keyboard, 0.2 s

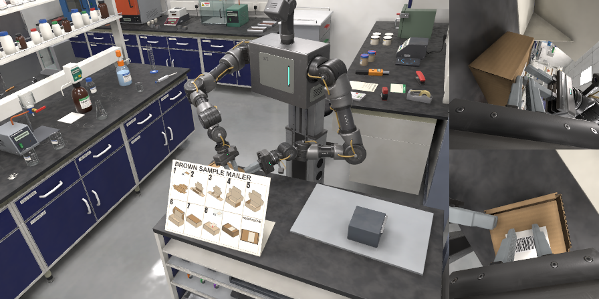R -51 1021 1377, 28 93 -23, -71 4 -70, 30. L 11 1019 1391, -92 23 -32, -21 -97 -8, 9. Base. Camera 1995, -5 54 84, 100 9 0

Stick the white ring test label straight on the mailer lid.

R> z6
